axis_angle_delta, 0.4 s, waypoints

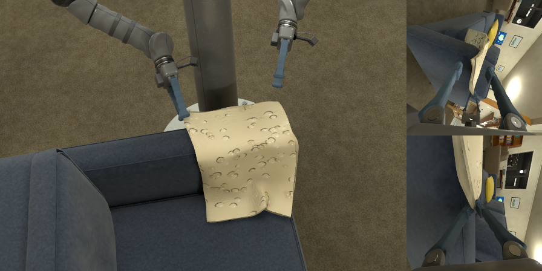R 310 -6 631, 77 53 -35, 23 27 93, 3. L 101 248 627, 95 3 -32, 32 13 94, 62. Camera 1407 499 2091, -56 -23 -79, -27 96 -9

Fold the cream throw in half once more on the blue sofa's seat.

right position: -0.2 -0.4 -0.2; rotation: 0.93 0.33 -0.17 1.4; gripper: 0.0
left position: 2.8 0.2 -1.3; rotation: -0.05 -1.00 0.00 0.7
